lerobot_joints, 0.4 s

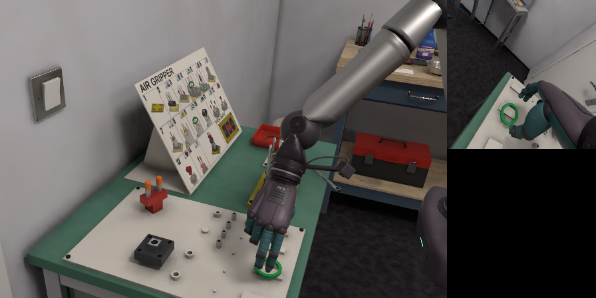R joints 9 29 35 110 34 30 -98, 439 249 54, 10 0 -99, 1 100 0, 61, tips 15 8 125, 23 85 126, 6 85 126, -10 41 66, -22 39 59. Torso joints 634. Base. Camera 344 881 588, 27 -85 -46, -94 -33 6
{"j1.pos": 8.7, "j2.pos": 29.0, "j3.pos": 35.0, "j4.pos": 110.4, "j5.pos": 33.5, "j6.pos": 30.4, "j7.pos": -98.5, "grip.pos": 64, "thumb_x.pos": 14.9, "thumb_y.pos": 8.5, "thumb_z.pos": 124.5, "index_x.pos": 23.5, "index_y.pos": 85.0, "index_z.pos": 125.7, "middle_x.pos": 6.0, "middle_y.pos": 84.9, "middle_z.pos": 125.6, "ring_x.pos": -9.7, "ring_y.pos": 40.6, "ring_z.pos": 65.5, "little_x.pos": -21.5, "little_y.pos": 39.4, "little_z.pos": 59.1, "t1.pos": 634.0, "forward.pos": 0.0, "left.pos": 0.0, "turn_left.pos": 0.0}

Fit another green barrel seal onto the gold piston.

{"j1.pos": 9.2, "j2.pos": 31.2, "j3.pos": 35.3, "j4.pos": 110.6, "j5.pos": 33.4, "j6.pos": 29.0, "j7.pos": -100.3, "grip.pos": 64, "thumb_x.pos": 15.0, "thumb_y.pos": 8.6, "thumb_z.pos": 124.5, "index_x.pos": 23.5, "index_y.pos": 84.6, "index_z.pos": 125.7, "middle_x.pos": 5.9, "middle_y.pos": 84.3, "middle_z.pos": 125.5, "ring_x.pos": -9.7, "ring_y.pos": 40.7, "ring_z.pos": 65.1, "little_x.pos": -20.9, "little_y.pos": 39.5, "little_z.pos": 58.6, "t1.pos": 633.9, "forward.pos": 0.0, "left.pos": 0.0, "turn_left.pos": 0.0}
